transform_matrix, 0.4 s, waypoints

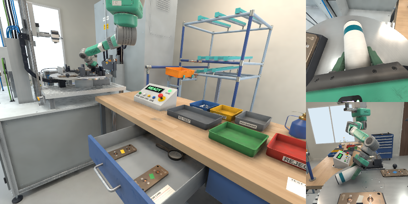R 537 458 378, 63 -20 -75, -31 -95 0, 60. Camera -968 -269 528, 96 8 -28, 10 -99 5
matrix: 0.714 -0.306 0.630 0.537 -0.231 -0.952 -0.201 0.458 0.661 -0.002 -0.750 0.378; gripper: 0.060

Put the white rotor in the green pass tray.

matrix: 0.775 -0.270 0.571 0.541 -0.219 -0.963 -0.158 0.456 0.592 -0.002 -0.806 0.392; gripper: 0.049
